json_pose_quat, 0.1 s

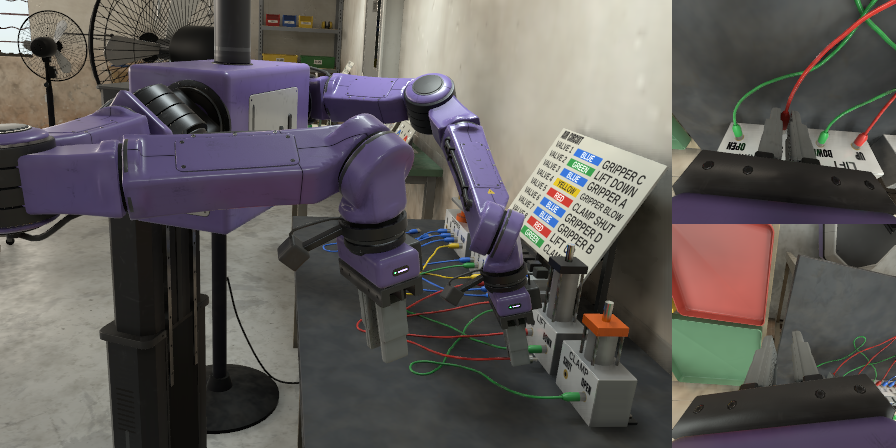R 427 -360 213, 14 14 -98, -70 72 0, 23. L 572 -34 63, 27 8 -96, -28 96 0, 11. Base. Camera 554 -974 541, -29 91 -30, 95 32 5
{"right": {"position": [0.427, -0.360, 0.213], "rotation": [0.091, -0.375, 0.922, 0.038], "gripper": 0.023}, "left": {"position": [0.572, -0.034, 0.063], "rotation": [0.142, -0.141, 0.980, 0.021], "gripper": 0.011}, "base": [0.000, 0.000, 0.000]}

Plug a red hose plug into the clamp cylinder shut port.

{"left": {"position": [0.578, -0.035, 0.061], "rotation": [0.145, -0.154, 0.977, 0.021], "gripper": 0.000}}
